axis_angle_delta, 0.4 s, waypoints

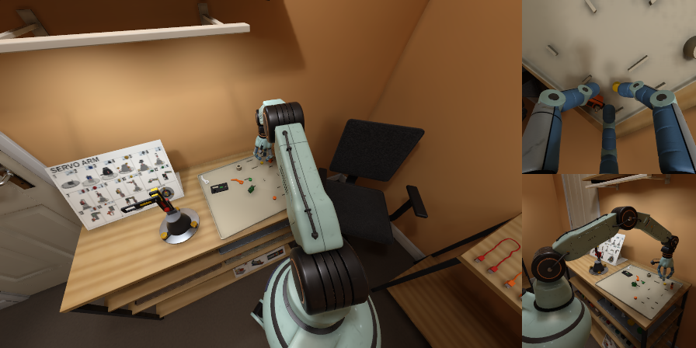R 503 -407 877, -1 0 -100, 100 -1 -1, 29, tips 0 -23 147, 19 11 146, -19 11 147. Base. Head -48 48. Camera 23 151 1553, 45 -50 -74, -74 -67 0

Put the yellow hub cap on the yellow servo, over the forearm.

position: 2.3 -1.0 -1.2; rotation: -0.62 -0.74 0.26 0.6; gripper: 2.9; thumb: 0.0 0.0 0.0; index: 0.0 0.0 0.0; middle: 0.0 0.0 0.0
